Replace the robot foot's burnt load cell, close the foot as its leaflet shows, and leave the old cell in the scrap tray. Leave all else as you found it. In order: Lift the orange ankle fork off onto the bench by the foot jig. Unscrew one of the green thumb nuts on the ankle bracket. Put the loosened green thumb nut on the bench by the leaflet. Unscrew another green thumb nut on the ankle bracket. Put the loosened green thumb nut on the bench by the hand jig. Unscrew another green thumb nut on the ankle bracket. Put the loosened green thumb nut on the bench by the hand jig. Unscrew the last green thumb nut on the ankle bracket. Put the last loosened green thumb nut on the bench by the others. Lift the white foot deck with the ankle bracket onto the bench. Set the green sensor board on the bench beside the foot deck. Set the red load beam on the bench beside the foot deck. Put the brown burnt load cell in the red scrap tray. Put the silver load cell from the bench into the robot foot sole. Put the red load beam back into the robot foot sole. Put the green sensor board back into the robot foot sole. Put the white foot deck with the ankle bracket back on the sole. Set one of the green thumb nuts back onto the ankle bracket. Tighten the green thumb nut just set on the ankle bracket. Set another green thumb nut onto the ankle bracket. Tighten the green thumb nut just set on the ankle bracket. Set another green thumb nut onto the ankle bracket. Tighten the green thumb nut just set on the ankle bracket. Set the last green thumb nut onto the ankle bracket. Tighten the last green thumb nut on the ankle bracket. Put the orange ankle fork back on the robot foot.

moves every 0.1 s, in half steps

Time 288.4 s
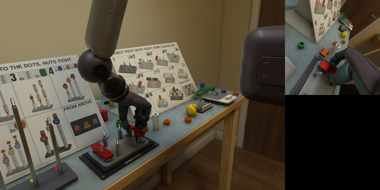C519 R492571382496600499573504568019t515529624i524564625m506564625r490542556l478542551e506436360

R516510502488502536500
R510506498492502526500
R508504500
hold
R502502500
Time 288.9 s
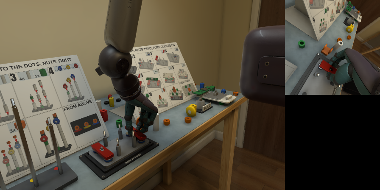C519 R493572382480598494571519567019t515529624i524564625m506564625r490542556l478542551e509432362

R500502500
R496502500
R494500500502500498500e492506494
R492500500502498494500e490510494
R492502500502498488500e488514494
